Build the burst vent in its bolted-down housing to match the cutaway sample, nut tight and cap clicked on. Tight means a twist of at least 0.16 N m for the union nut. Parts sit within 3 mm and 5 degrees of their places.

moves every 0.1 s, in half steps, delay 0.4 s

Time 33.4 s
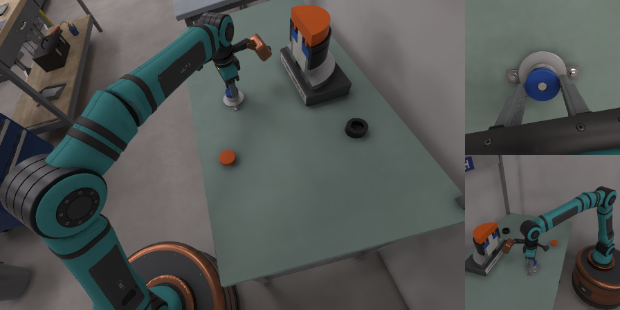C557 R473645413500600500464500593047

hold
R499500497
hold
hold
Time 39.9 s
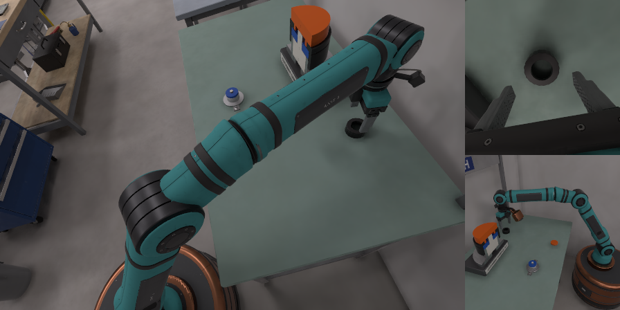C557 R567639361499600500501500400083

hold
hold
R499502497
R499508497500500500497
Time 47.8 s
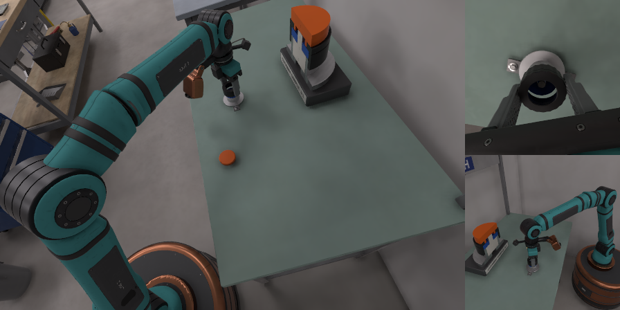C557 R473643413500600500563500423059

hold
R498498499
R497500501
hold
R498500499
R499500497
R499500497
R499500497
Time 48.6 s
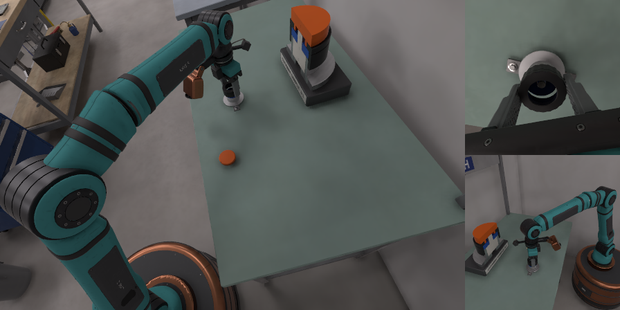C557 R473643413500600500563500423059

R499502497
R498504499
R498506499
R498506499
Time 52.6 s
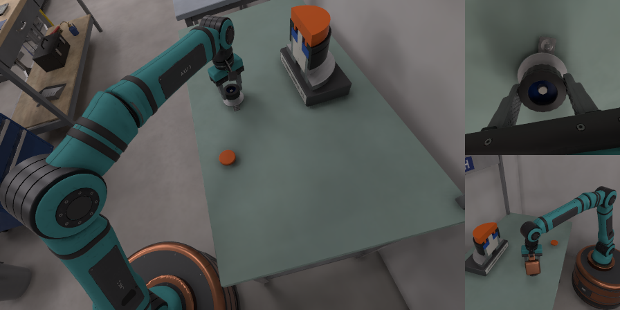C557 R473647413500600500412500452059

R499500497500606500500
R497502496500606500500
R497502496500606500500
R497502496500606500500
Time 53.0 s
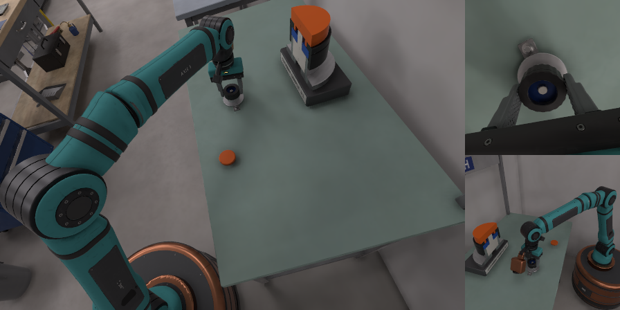C557 R473647413500600500400500507059

R499500497500606500500
R499500497500606500500
R499502497500606500500
R499502497500606500500
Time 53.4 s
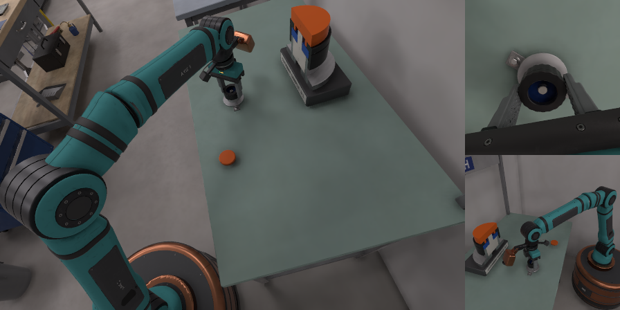C557 R473647413500600500419500559059

R499500497500606500500
R499500497500606500500
R499502497500606500500
R499502497500606500500
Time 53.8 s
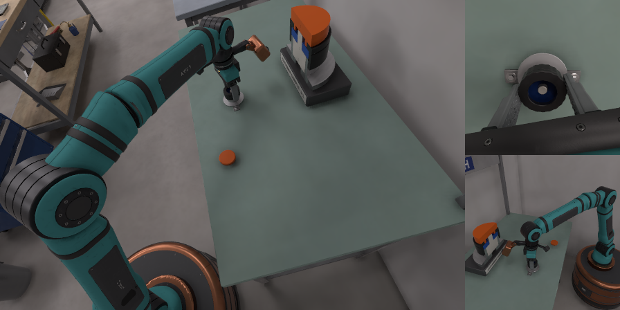C557 R473647413500600500463500593059

R499500497500606500500
R499500497500606500500
R499502497500608500500
R499502497500608500500
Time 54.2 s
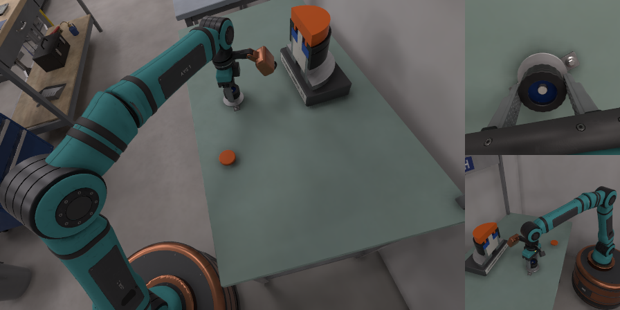C557 R473647413500600500518500598059

R499500497500606500500
R497500496500606500500
R497502496500606500500
R497502496500602500500
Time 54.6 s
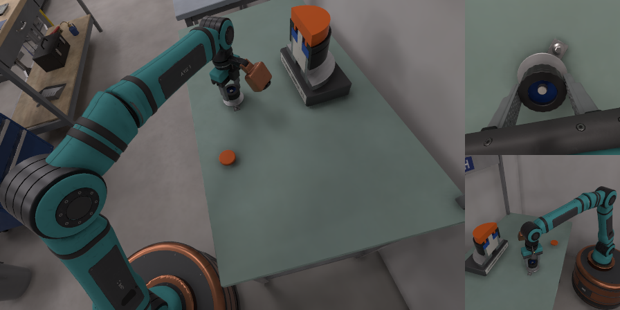C557 R473647413500600500568500574059

R499500497500594500500
R499500497500580500500
R499500497500564500500
R499500497500542500500
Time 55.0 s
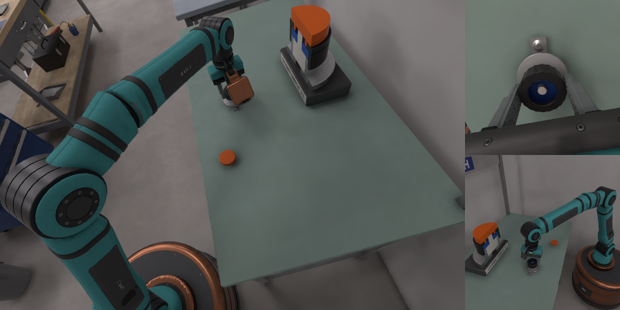C557 R473647413500600500597500526059

hold
hold
hold
hold
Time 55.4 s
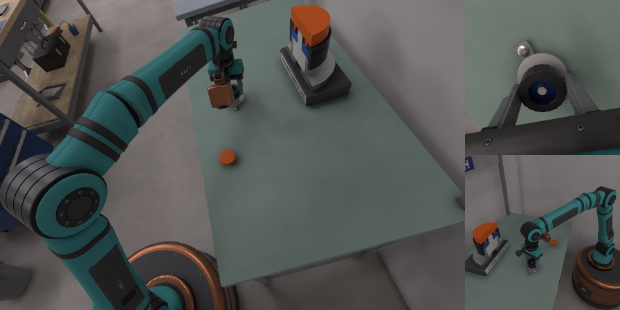C557 R473647413500600500599500485059

hold
R499496497
hold
hold
hold
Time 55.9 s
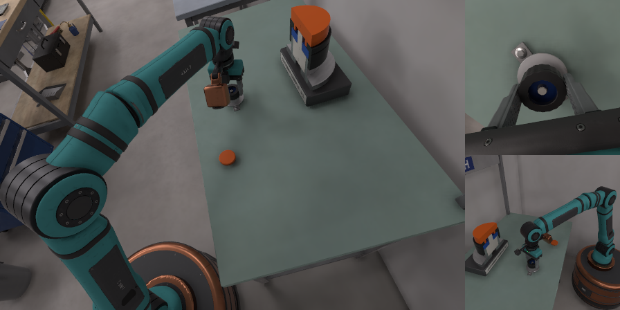C557 R473647413500600500598500478059

R499498497500500500514
R499500497500500500512
hold
hold
R497498496
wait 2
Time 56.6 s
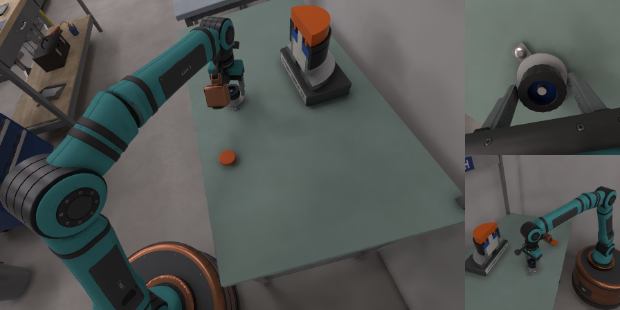C557 R473647413500600500598500478071

hold
R498496499500486500500
R498496499500468500500
R498496499500444500500
R499496497500420500500
R499496497500394500500
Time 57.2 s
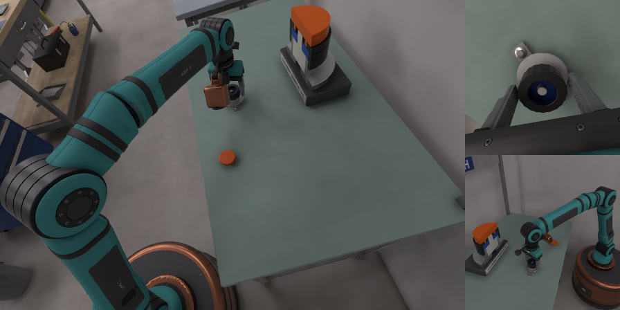C557 R473648413500600499598500478071

R499496497500374500500
R499496497502360501500
R499498497502354501500
R499498497502350501500
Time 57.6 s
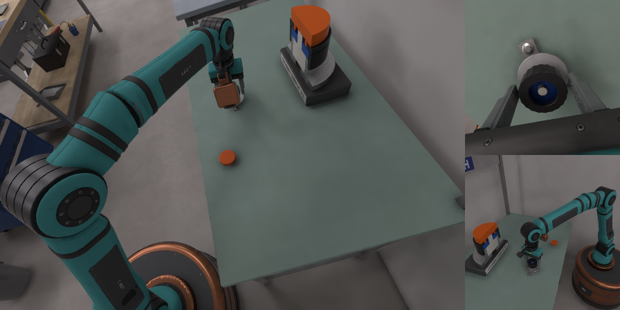C557 R473647413500600499600500508071

R498498499501350498500
R498496499501350498500
R498496499503350499500
R499496497502350501500
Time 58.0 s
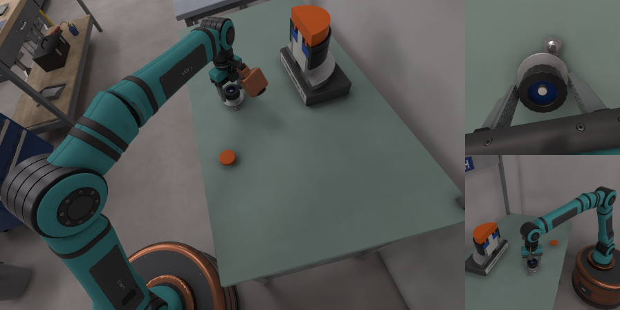C557 R473647413499600499569501573071

R499496497502350501500
R499496497502350501500
R499496497503350499500
R499496497503350499500
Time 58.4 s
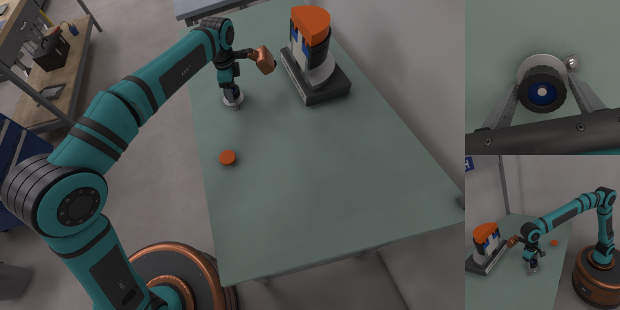C557 R473648413500600499496501600071

R499496497500348500500
R499496497500348500500
R499498497500350500500
R499498497502350501500
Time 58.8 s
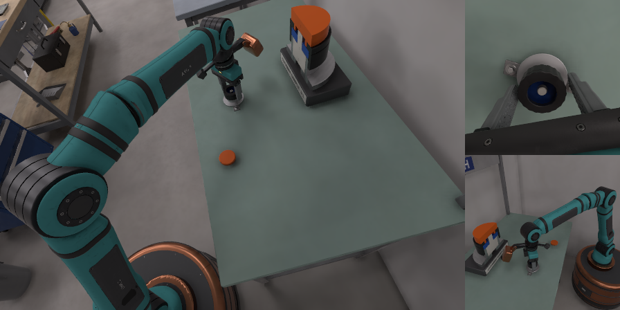C557 R473647413500600500425500566071

R500496496502350501500
R499496497499350502500
R499496497500350500500
R498496499500350500500
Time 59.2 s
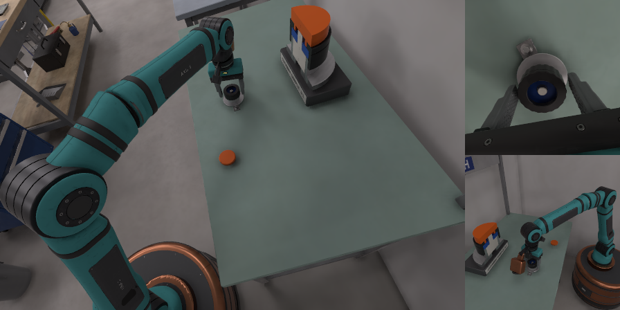C557 R473647413501600500400501492071

R499496497500350500500
R499496497499350502500
R499496497499352502500
R498498499500364500500
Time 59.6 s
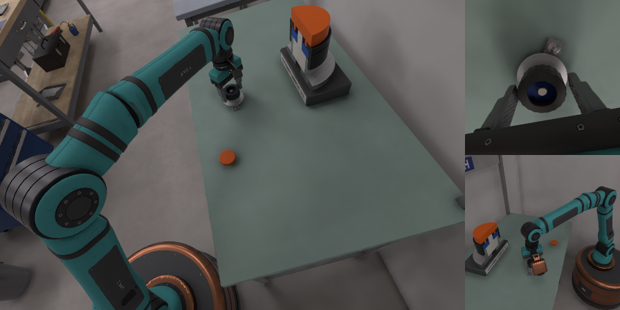C557 R473647413500600500436500423071

R498496499500380500500
R498496499500406500500
R499496497498428499500
R499498497498456499500
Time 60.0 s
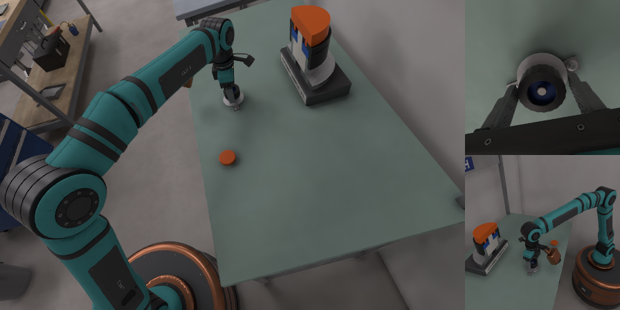C557 R473647413499600500511500401071

hold
hold
R499496497500498500497
R499496497500500500496
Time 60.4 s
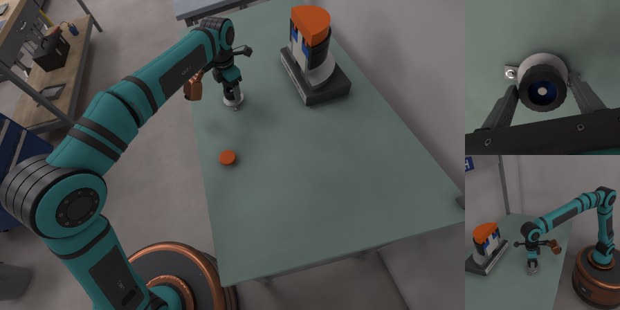C557 R473647413499600500558500419071

R499496497500500500497
hold
R499498497500500500497
hold
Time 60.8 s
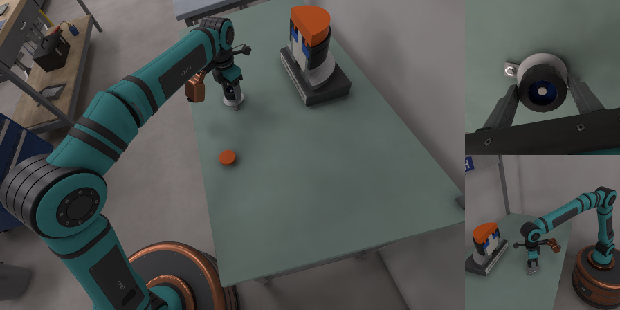C557 R473647413500600500563500422067

R499498497500500500497
hold
R499496497500500500497
hold
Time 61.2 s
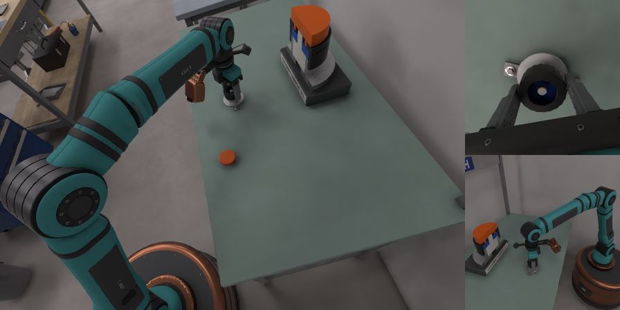C557 R473647413500600499563500422062

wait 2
R499496497501506498500
R499498497501520498500
R499500497500538500500
R499502497500558500500
R499502497500576500500
R499502497500590500500
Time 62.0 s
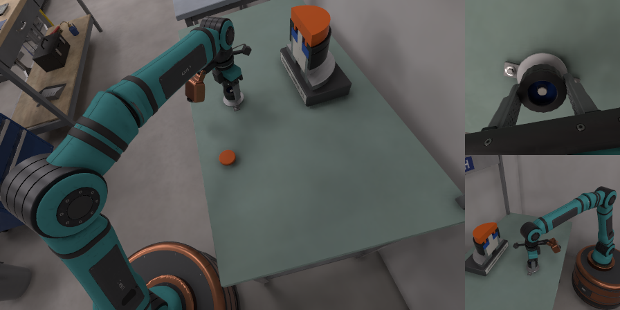C557 R473647413500600499563500422059

R499502497500600500500
R499500497500604500500
R499500497500606500500
R499500497500606500500
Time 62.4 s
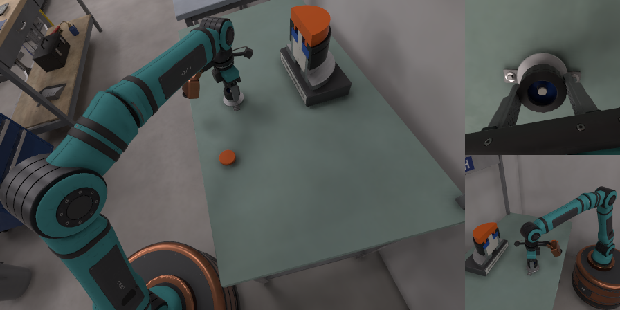C557 R473647413500600500541500409059

R499500497500606500500
R499500497500606500500
R499500497500606500500
R499500497500606500500
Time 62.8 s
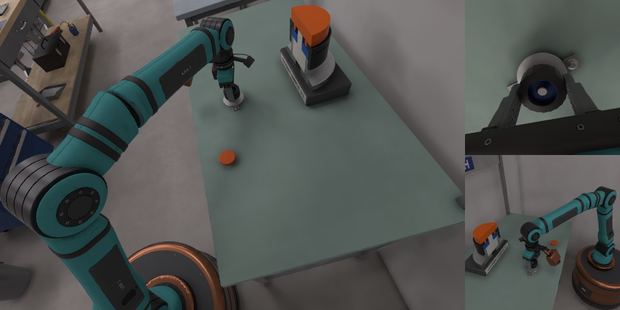C557 R473648413499600500489500401059

R500500496500606500500
R500500496500606500500
R500500496500606500500
R500500496500606500500
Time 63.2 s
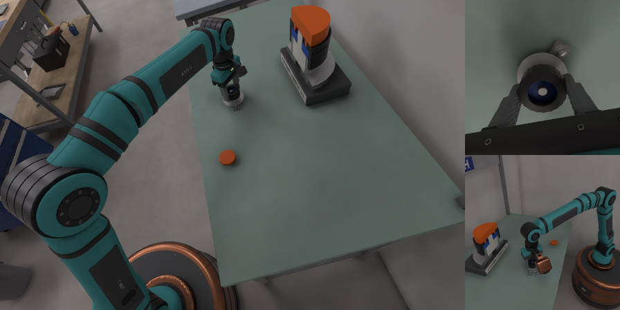C557 R473648413499600500438500422059

R499500497498606499500
R497500496498606499500
R497500496498606499500
R497500496500606500500
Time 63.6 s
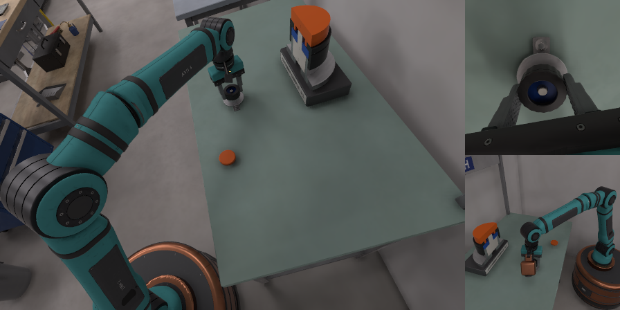C557 R473648413500600500406500467059

R497500496500606500500
R498500495500606500500
R498500495500606500500
R497500496498606499500
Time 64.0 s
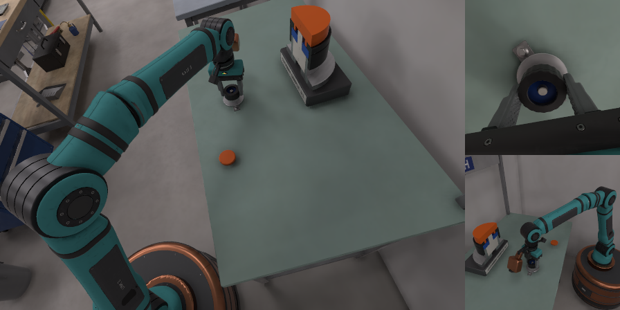C557 R473648413500600500402500522059

R497500496498606499500
R497500496498606499500
R497500496500606500500
R497500496500606500500
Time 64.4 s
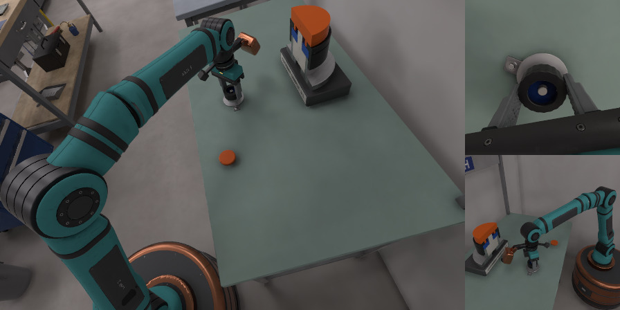C557 R473648413500600500429500571059

R497500496500606500500
R497500496498606499500
R497500496498606499500
R497500496500606500500
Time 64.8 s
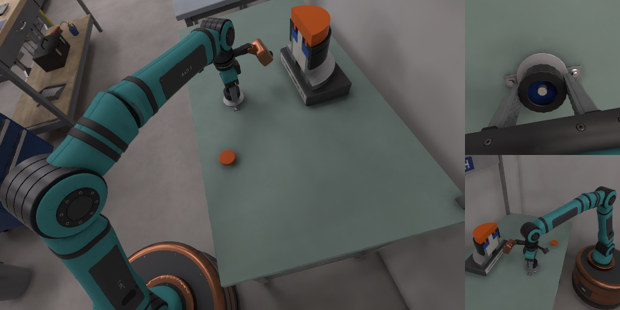C557 R473648413500600500478500598059

R497500496500606500500
R497500496499606502500
R497500496499606502500
R497500496499606502500
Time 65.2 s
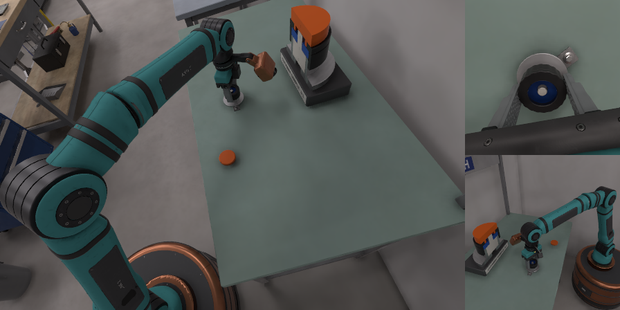C557 R473648413500600500533500594059

R497500496500606500500
R498500499500602500500
R498500499499598502500
R498500499499586502500
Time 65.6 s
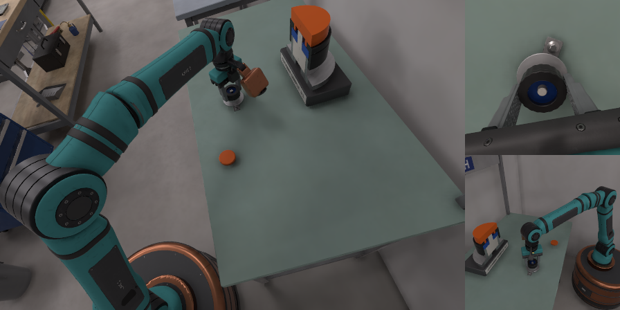C557 R473648413500600500579500562059

R499500497500570500500
R499500497500550500500
hold
hold
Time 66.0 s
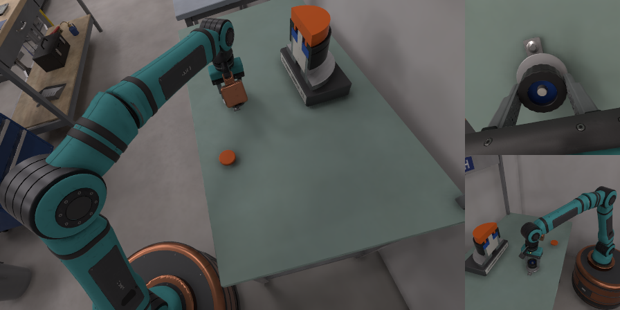C557 R473648413500600500599500512059

R499500497500506500500
hold
hold
hold
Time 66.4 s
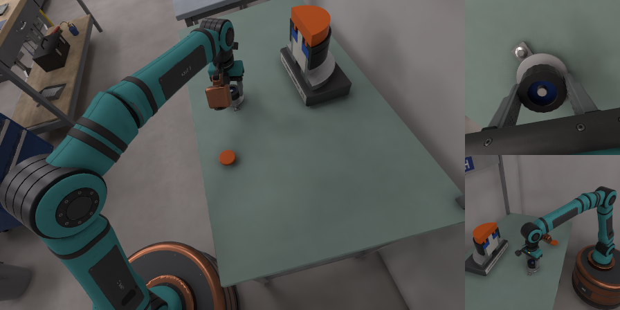C557 R473648413500600500598500480059

R499500497500500500512
hold
R498498499
hold
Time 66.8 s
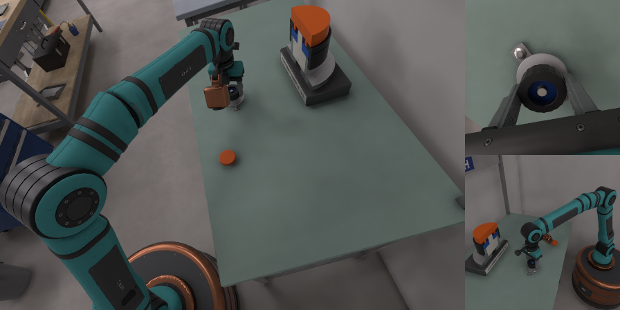C557 R473648413500600500597500478059

hold
hold
hold
R499494497500484500500
R501494498500468500500
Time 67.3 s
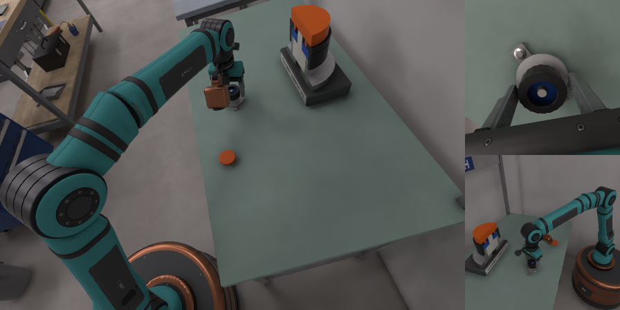C557 R473648413500600500597500478071

R501494498500442500500
R501496498500420500500
R499496497500394500500
R499496497500374500500
R497496496500360500500
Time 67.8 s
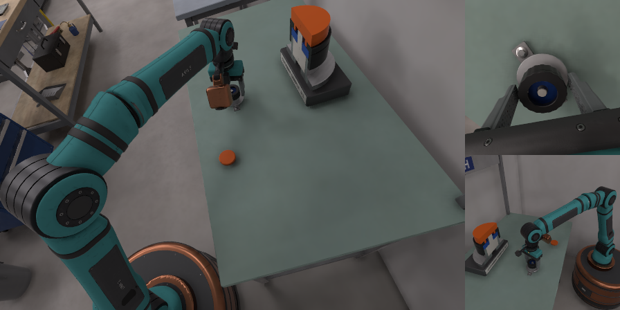C557 R473648413500600500599500487071

R496496498500354500500
R498496499500350500500
R498496499502350501500
R499496497502350501500
